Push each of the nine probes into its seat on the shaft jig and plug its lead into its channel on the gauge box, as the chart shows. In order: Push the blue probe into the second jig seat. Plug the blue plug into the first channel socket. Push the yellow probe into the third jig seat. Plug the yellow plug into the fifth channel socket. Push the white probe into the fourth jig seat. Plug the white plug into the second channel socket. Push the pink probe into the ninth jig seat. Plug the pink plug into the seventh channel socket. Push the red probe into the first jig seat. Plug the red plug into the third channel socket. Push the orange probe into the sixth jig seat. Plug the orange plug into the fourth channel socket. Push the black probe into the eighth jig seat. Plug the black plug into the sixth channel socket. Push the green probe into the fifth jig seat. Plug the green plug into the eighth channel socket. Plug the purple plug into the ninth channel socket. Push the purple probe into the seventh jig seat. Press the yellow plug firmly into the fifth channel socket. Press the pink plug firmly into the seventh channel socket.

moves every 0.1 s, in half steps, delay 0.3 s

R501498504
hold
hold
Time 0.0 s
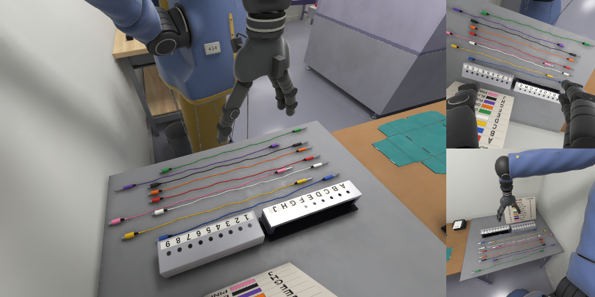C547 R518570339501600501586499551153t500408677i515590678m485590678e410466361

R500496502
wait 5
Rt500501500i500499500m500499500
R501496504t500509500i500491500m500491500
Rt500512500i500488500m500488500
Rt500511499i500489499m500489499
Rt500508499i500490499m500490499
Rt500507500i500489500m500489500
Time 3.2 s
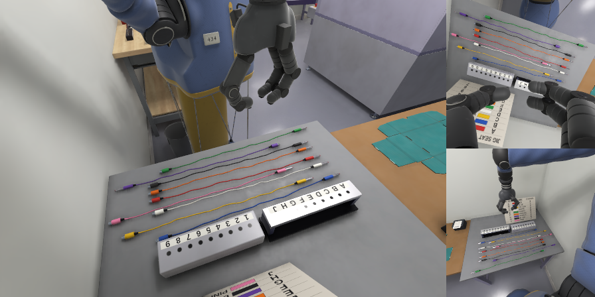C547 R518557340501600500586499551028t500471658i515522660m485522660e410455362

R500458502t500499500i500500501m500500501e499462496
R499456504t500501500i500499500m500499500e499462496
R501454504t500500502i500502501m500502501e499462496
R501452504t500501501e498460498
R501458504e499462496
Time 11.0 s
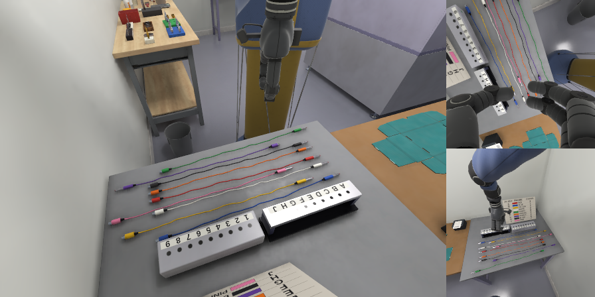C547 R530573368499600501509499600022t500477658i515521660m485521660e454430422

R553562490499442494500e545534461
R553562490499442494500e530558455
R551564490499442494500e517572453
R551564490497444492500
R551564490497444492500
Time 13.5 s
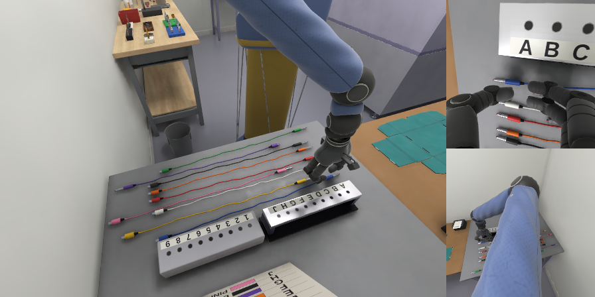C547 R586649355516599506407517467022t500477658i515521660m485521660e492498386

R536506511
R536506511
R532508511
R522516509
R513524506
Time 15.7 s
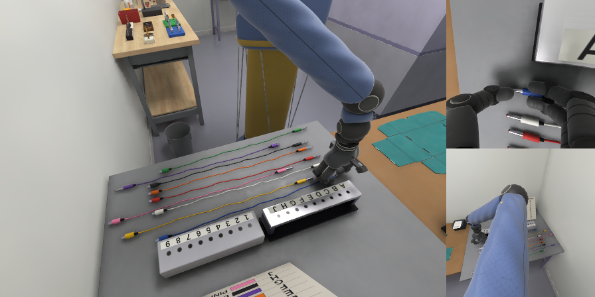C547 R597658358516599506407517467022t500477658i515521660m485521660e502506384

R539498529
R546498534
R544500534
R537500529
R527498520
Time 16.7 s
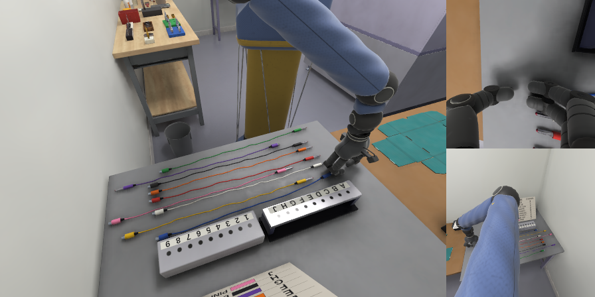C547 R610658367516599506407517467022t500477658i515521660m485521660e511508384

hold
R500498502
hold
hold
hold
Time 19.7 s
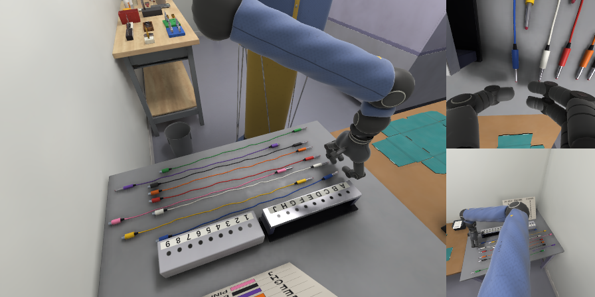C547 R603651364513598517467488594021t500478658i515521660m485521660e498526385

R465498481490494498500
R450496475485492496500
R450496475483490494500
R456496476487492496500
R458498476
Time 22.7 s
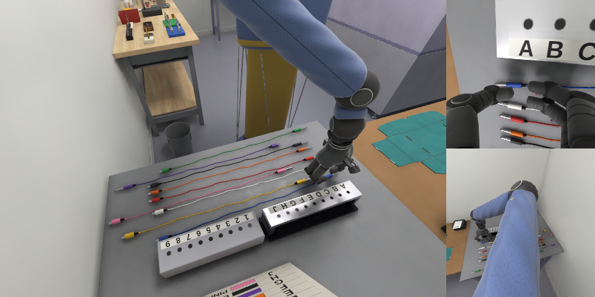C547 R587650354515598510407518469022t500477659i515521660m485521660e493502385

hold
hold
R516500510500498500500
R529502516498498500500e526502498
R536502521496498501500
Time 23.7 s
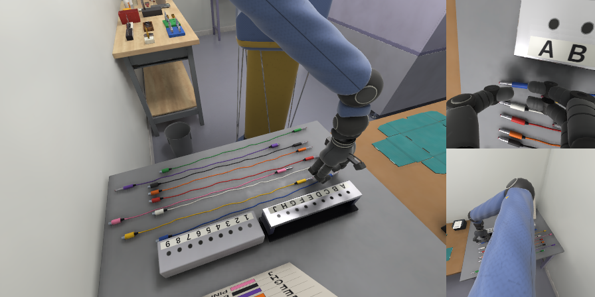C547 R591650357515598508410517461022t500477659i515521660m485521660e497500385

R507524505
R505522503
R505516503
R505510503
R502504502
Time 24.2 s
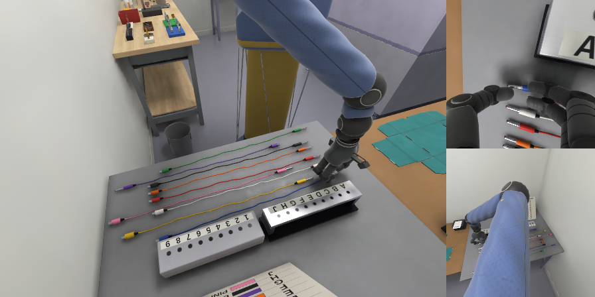C547 R596655359516599507410517459022t500477659i515521660m485521660e501504385

hold
hold
hold
R507498503
R515498506t500500499
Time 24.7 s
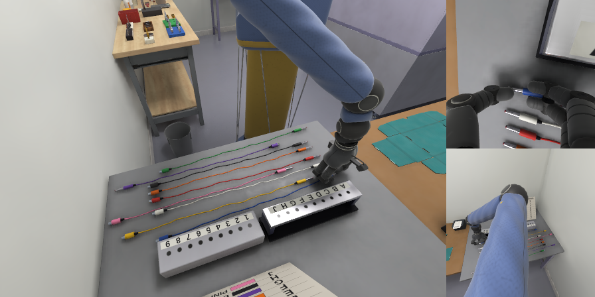C547 R597658360516599507410517459022t500477659i515521660m485521660e502506384

R530498512
R543498516
R551498519
R551498517
R541498514
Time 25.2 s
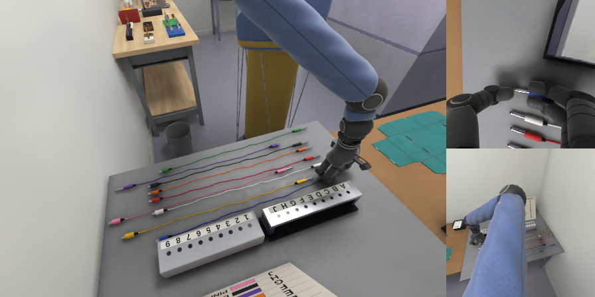C547 R601658361516598507410517459022t500477658i515521660m485521660e504507384

R530498512e512526498
R515496506e496530499
R505492503e490522500
R498480500e488504498
R498472500e490490498
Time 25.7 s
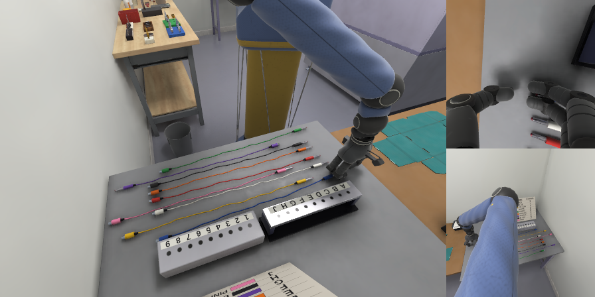C547 R611658364515599508410517459022t500477658i515521660m485521660e512510384

R500476500
hold
hold
hold
R494494499502508500500
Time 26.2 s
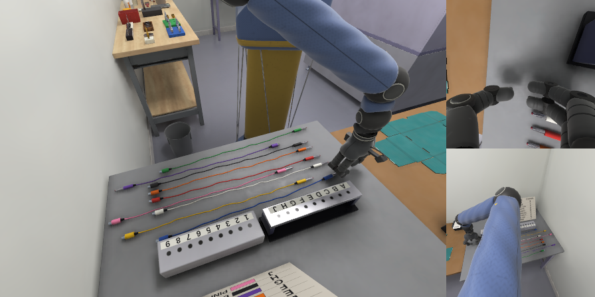C547 R611653364516599507410517459022t500477658i515521660m485521660e509510384

R490492498502518502500t500501500
R490494498504532501500
R496496501507546503500
R496498501509552503500
R500496500509554505500
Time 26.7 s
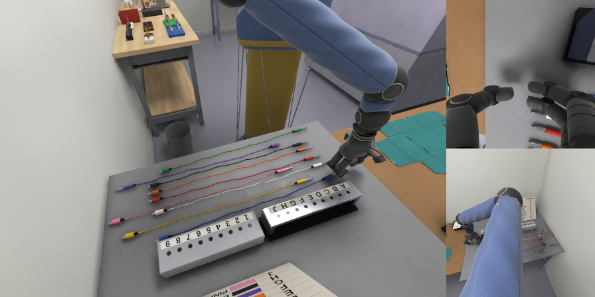C547 R609653363516598507407517467022t500477658i515521660m485521660e508510384

R498496500509554505500
R500498502509552505500
R498498500509552503500
R500498500509552505500
R500496500509554505500
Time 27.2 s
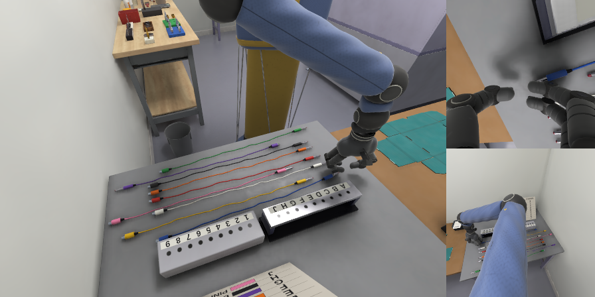C547 R608652363516598508402515515021t500478658i515521660m485521660e502517384

R500496500507554505500
R500498500507552505500
R498498500509552505500
R500498500509552505500
R498498500509552505500
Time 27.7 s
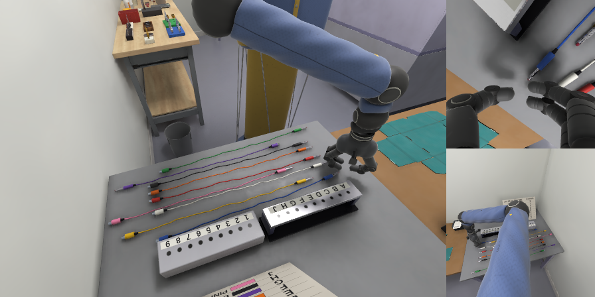C547 R608652363516598507421509560021t500478658i515521660m485521660e499525385

R500496500507544503500
R496496501505534503500
R488492498502520502500
R481488493e482492501
R485490492e488490500
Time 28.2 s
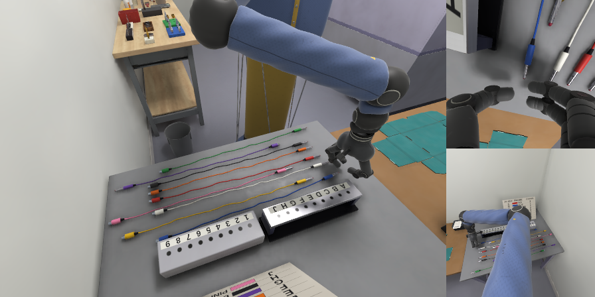C547 R607652362516598507454501589021t500478658i515521660m485521660e496531386

Re498498500
R500500502
hold
R500496502
R491484497
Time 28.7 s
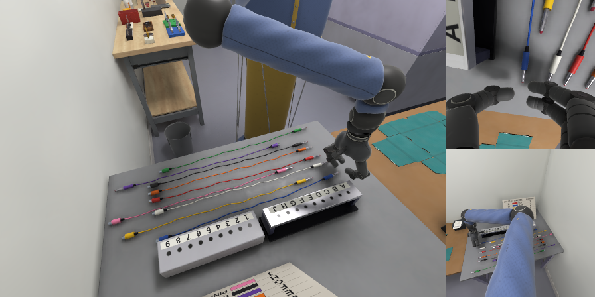C547 R604650361516598507459500591021t500478658i515521660m485521660e493531386

R476470491500502500500
R451458483500504502500
R432458478500506502500
R442490480
R464528491
R488542498
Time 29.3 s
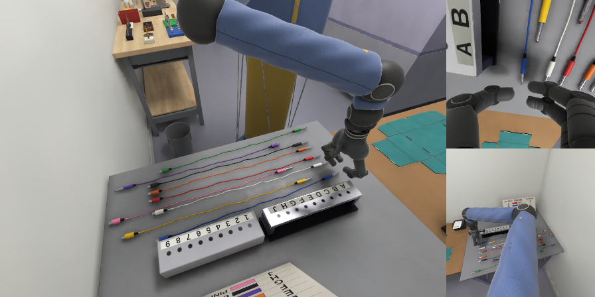C547 R598645359516598507460500592021t500478658i515521660m485521660e488527386

R498532498
R502520498t500498502
Rt500496502
Rt500496502
R501510496t500495502
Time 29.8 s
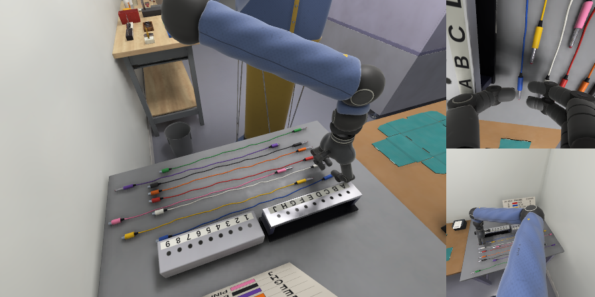C547 R589648356516598505462501592019t500480657i515521660m485521660e480529388

Rt500494502
R499508494507492503500t500493502
R497508490506480501500t500493503
R497508490504462501500t500493503e525478492
R501506492500448502500t500492503e529472492
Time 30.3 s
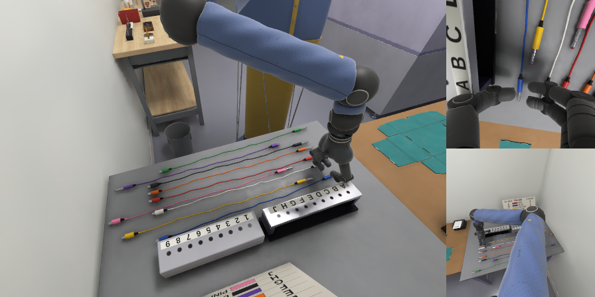C547 R589649357517598503461504592019t500480658i515521660m485521660e479529388

R507504493500440502500e533474493
R507502495498440500500t500493502e535472491
R506500497498440500500t500495501e531468493
R502498500496440501500
R500496502493440497500t500503499
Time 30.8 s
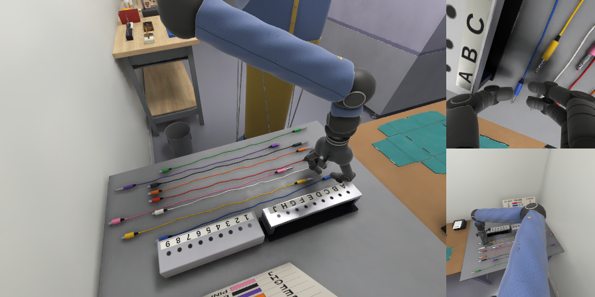C547 R587650356517598505432508573023t500476659i515521660m485521660e480525387

R500496502493440495500t500505498
R496498503493442497500
R500496500493442497500
R500498500493442495500
R500498500493442495500
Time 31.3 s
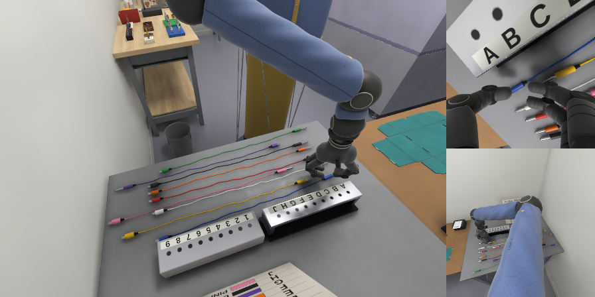C547 R588651355516598508405513527025t500474660i515521660m485521660e485517386

R500498500493450495500
R500498500493462497500
R493498497496476499500
R489496494498486498500
R491498495
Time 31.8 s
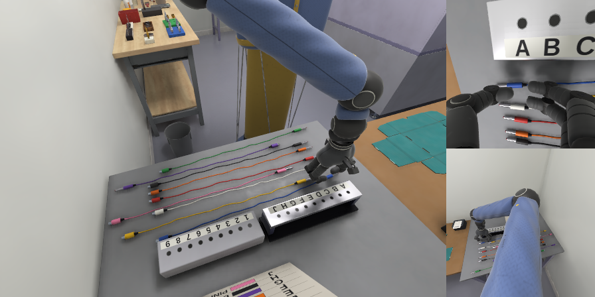C547 R587650355515598510404517476023t500476659i515521660m485521660e489509385

R498498498500498500500
hold
hold
R516500510498500500500
R529500516
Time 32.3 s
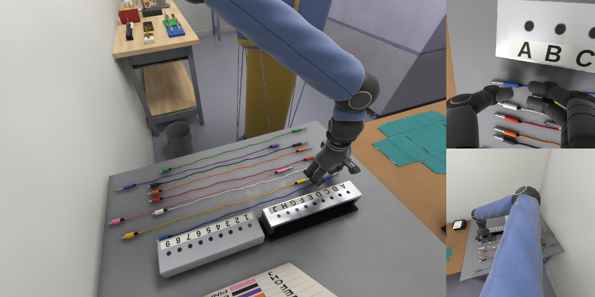C547 R585650353515598510409518464023t500476659i515521660m485521660e489507385

R535500519498498498500
R535500517496498499500
R533502519496498499500
R533504517
R522514511
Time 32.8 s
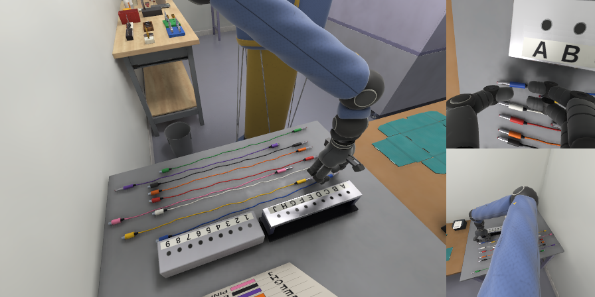C547 R590650356515598509409518463023t500476659i515521660m485521660e492508385

R513524506
R507526505
R507520503
R505514503
R503510504
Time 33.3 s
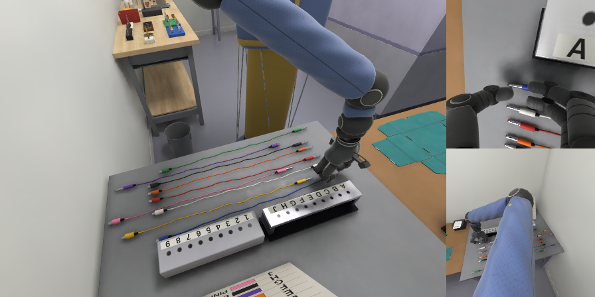C547 R596654359516598507409517462023t500476659i515521660m485521660e496511385

R502504502
hold
hold
hold
R507498505
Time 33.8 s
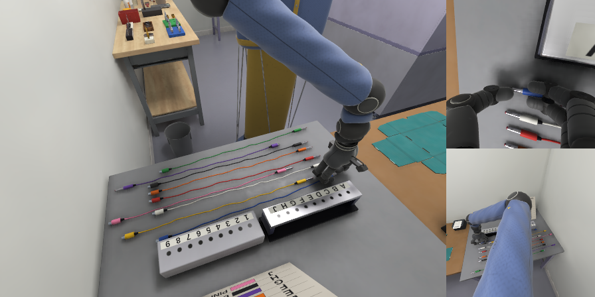C547 R597658359516598507409518462023t500476659i515521660m485521660e497514385

R515498506
R532498511
R543498516
R551498519
R549498517
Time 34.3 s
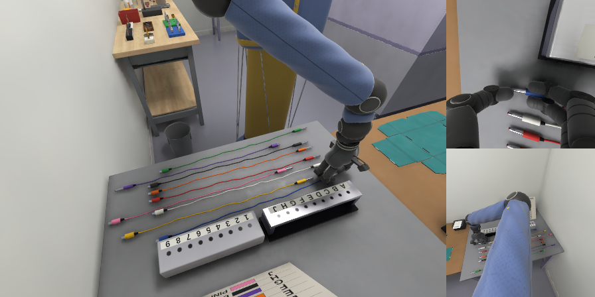C547 R599658360516598507409518462023t500476659i515521660m485521660e498514384

R540500512
R528498510
R515496506
R505492503
R500480502
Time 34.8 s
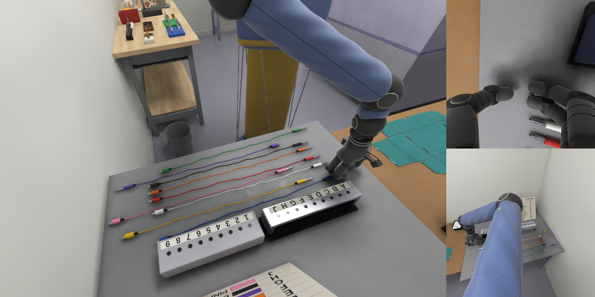C547 R610658363516598507409517462023t500476659i515521660m485521660e507516384

R498470500
R498476500
hold
R502496502500498500500
hold
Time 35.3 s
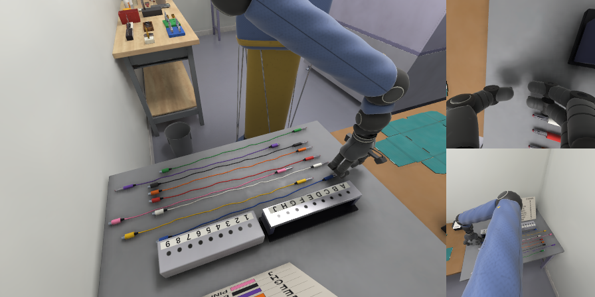C547 R611654363516598507409517462023t500476659i515521660m485521660e508514384

hold
R494496499500508500500
R487494496502518502500t500501499i500499499m500499499
R489494496505532503500t500501500i500499500m500499500
R496496501507544503500t500501500
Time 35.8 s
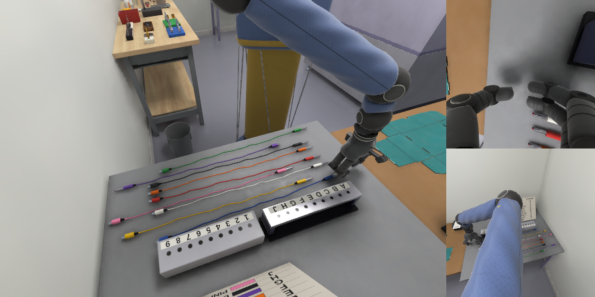C547 R611653363516598507410518461023t500476659i515521660m485521660e508513384

R498496502509552503500t500503499i500497499m500497499
R498498502509554503500t500501500i500500501m500500501
R498496500509554505500
R500498500509552505500t500499501i500501501m500501501e496526501
R502496500507552505500i500501500m500501500
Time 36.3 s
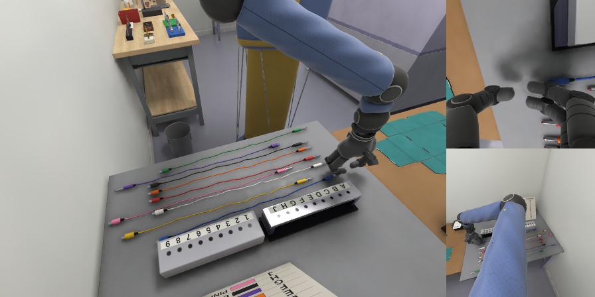C547 R609652363516598507401517497019t500478658i515520659m485520659e503517384

R500498500507554505500
R500496500509554503500
R498498502509552503500
R498498500509552505500
R500498500509552505500
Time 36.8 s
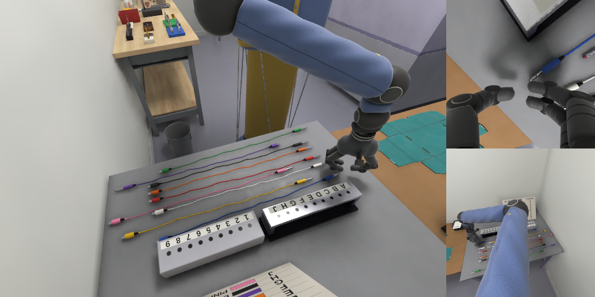C547 R608652362516598506411512545021t500478659i515521660m485521660e500524385

R500498502509552505500
R498496500507552505500
R498496500507544503500
R496496501505534503500
R487492496502520502500
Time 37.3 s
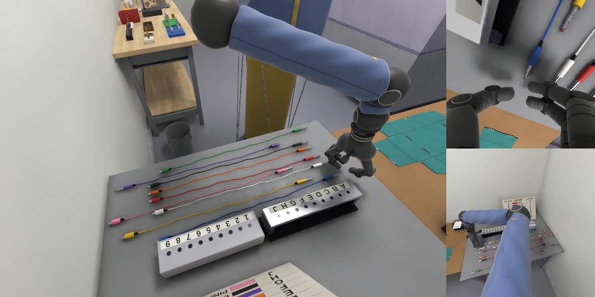C547 R607652362516598507442504581021t500478659i515521660m485521660e497531386

R481488493
R483492492
R496496499500500500500
hold
R502498502
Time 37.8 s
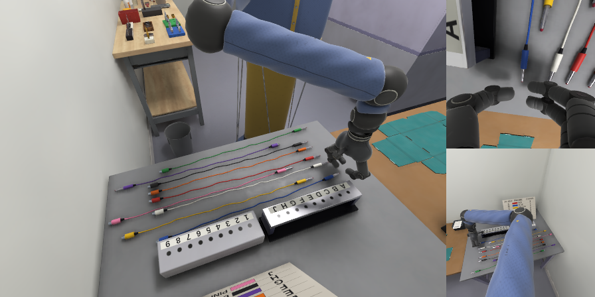C547 R604650361516599506460500592021t500478659i515521660m485521660e493534387

R498498500
R483498494
R466498489500502500500
R451498483500504500500e464492503
R447498482500506500500
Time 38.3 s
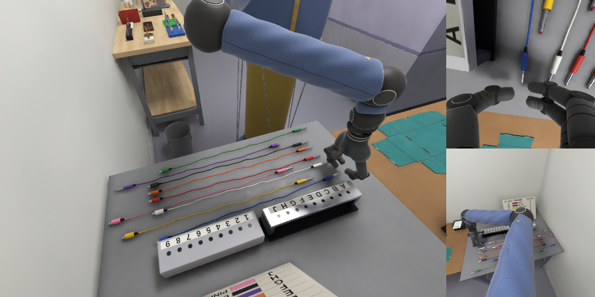C547 R603650360516598506461500592021t500478659i515521660m485521660e492534387

R455496485
R457500484500504502500
R465500483
R471502484
Rt500497501
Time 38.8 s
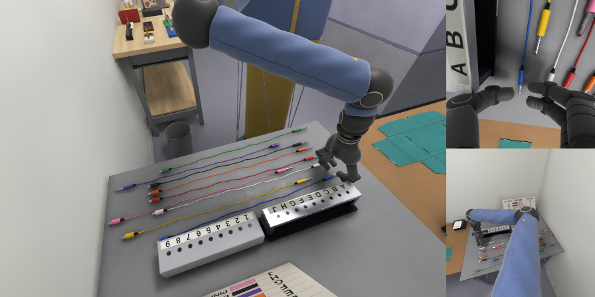C547 R594650358515599506460501591020t500478659i515521660m485521660e485531387

Rt500494502
R497506492510506499500t500493502
R499508494509494503500t500492503
R497510494507480507500t500491503
R497512496507472509500
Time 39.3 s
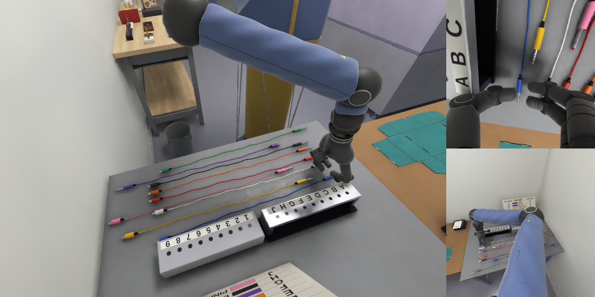C547 R589649356516599503461504592017t500482657i515521660m485521660e480530388

R500514498510468511500t500491503
R500514498510466513500t500491502
R500512498508466515500
R500514498508466515500
R500512498508466515500
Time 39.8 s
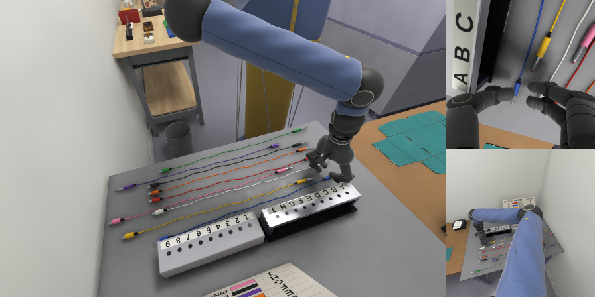C547 R587650356512599504443503582020t500478659i515521660m485521660e483528387

R496510499506466515500
R496506501506466513500t500499501
R493504507504468512500t500502500
R493502507501470510500t500505499
R497508507501480506500t500505499
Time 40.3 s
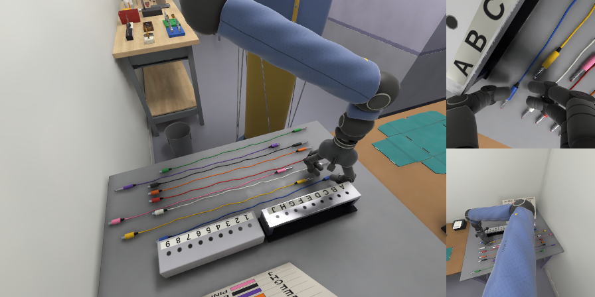C547 R586653356501600507421496561027t500471660i515521660m485521660e492523385

R501514504t500504499
R500518502
R502514500
R502510502
R501510504
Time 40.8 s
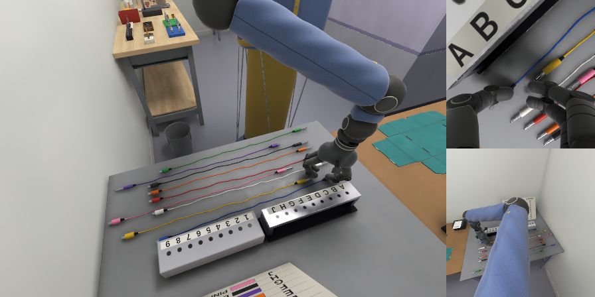C547 R584656357494599508412491546022t500477659i515521660m485521660e499521385

hold
hold
Rt500498503
R498508502
R498510502t500497504
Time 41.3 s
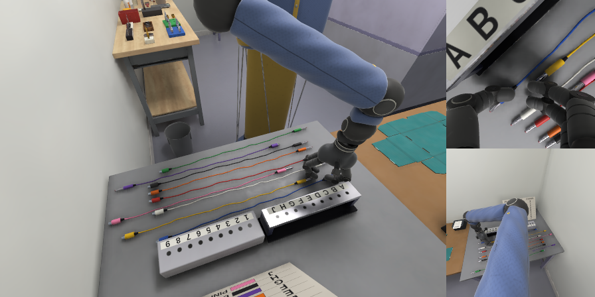C547 R585657357495600508412492546020t500479656i515521660m485521660e500522385

R499512504
Rt500496505
hold
Rt500495506
hold
Rt500495507
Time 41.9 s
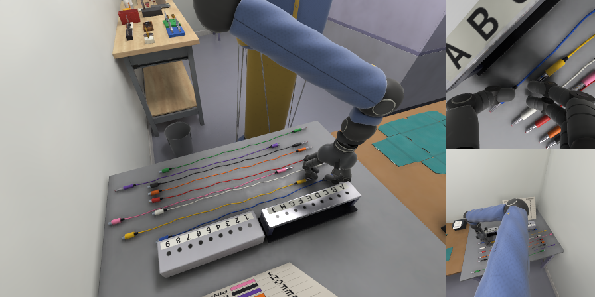C547 R585657357495600508412492546019t500479656i515521660m485521660e500522385

R505512505t500494507
R513512508
R528512514t500493507
R541510518t500491507
R547510519t500490508
R547510517t500489508
R547510517
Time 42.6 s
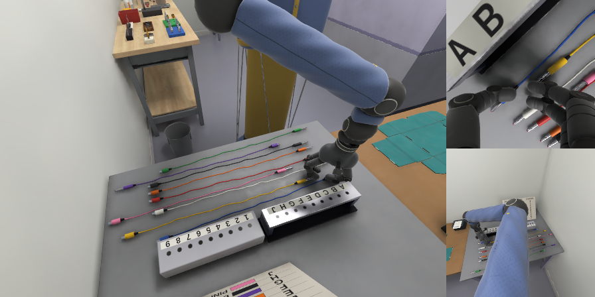C547 R587657357495600508412492547017t500481657i515521660m485521660e501523385

R543510516t500488508
R534510513t500488507
R526508512t500487507
R515504508
R507496505t500487507
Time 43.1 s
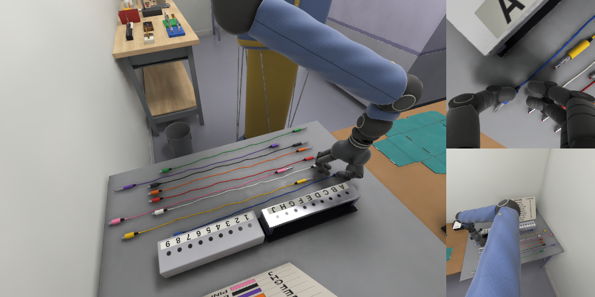C547 R597657360495600508412492547018t500480658i515521660m485521660e511524385

R503484504
R503478504t500492505
Rt500500501
R500492502t500508495
Rt500510494
